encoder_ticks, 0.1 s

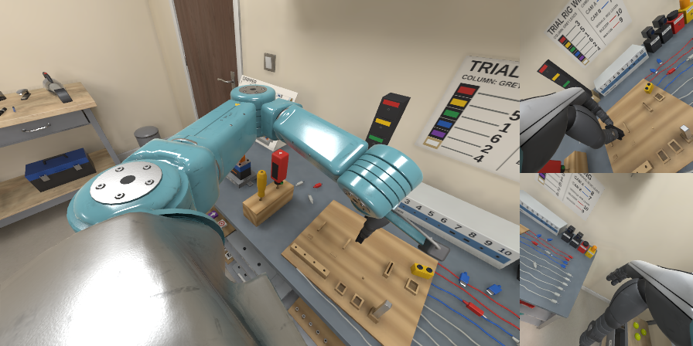R joints 117 93 -73 115 -88 92 -158, 369 -449 405, 0 0 -100, 100 0 0, 96, tips 15 -12 123, 21 106 124, 4 106 125. L joints 92 46 -87 138 54 -102 103, 402 175 225, 0 0 -100, -96 -27 0, 1, tips 15 -34 124, 16 -56 125, 7 -44 65. Torso joints 378. Base. Head 61 40. Camera 87 74 583, 37 67 -65, 87 -49 0
3379,3103,1215,3356,1043,3093,255,96,15,-12,123,21,106,124,4,106,125,3094,2577,1059,3619,2659,887,3216,1,15,-34,124,16,-56,125,7,-44,65,378,0,0,2048,2740,2507

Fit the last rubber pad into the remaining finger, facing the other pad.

3381,3101,1217,3355,1043,3097,255,96,15,-12,123,21,106,124,4,106,125,3136,2690,1094,3614,2713,939,3104,0,16,-39,123,17,-50,123,7,-44,66,377,0,0,2048,2740,2507
